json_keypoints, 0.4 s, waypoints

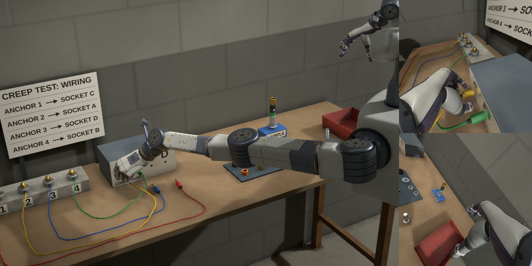R 368 -460 359, 0 0 -100, 100 0 0, 96, tips 15 -12 123, 21 106 124, 4 106 125, -13 107 122, -28 104 102. L 863 336 57, 45 -19 -87, -40 -92 0, 23, tips 15 -21 124, 15 -73 125, 6 -43 74, -10 -41 65, -21 -40 59. Base. Camera -373 1422 1022, 57 -69 -45, -79 -62 -4
{"right": {"points": [368.1, -460.0, 478.6, 310.2, -460.0, 358.6, 426.2, -459.9, 358.7], "thumb": [14.9, -12.0, 123.1], "index": [21.1, 105.7, 124.2], "middle": [3.9, 106.2, 125.3], "ring": [-12.5, 106.7, 121.6], "little": [-28.1, 104.4, 102.2]}, "left": {"points": [809.2, 359.1, 161.4, 854.7, 316.2, 56.9, 871.8, 355.3, 56.9], "thumb": [14.8, -20.7, 124.3], "index": [15.2, -73.4, 125.4], "middle": [6.4, -43.4, 74.2], "ring": [-9.8, -40.7, 65.4], "little": [-21.2, -39.6, 58.9]}, "base": [0.0, 0.0, 0.000]}

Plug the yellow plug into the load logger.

{"right": {"points": [368.1, -459.2, 479.1, 310.1, -459.2, 359.0, 426.1, -459.2, 359.1]}, "left": {"points": [793.0, 369.7, 160.5, 838.6, 326.1, 56.2, 856.2, 364.8, 56.4], "thumb": [14.2, -21.0, 124.5], "index": [14.3, -73.0, 125.0], "middle": [6.3, -43.8, 73.9], "ring": [-9.8, -40.7, 65.0], "little": [-21.2, -38.6, 59.9]}, "base": [-0.1, 0.0, 0.000]}
